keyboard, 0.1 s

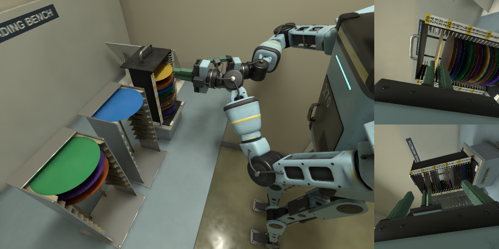R 77 434 695, -100 0 -6, 0 100 1, 110. L -55 375 613, -95 0 32, 0 100 0, 10. Base. Camera 694, -3 73 68, 100 4 0

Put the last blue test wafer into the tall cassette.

L> d5 s3
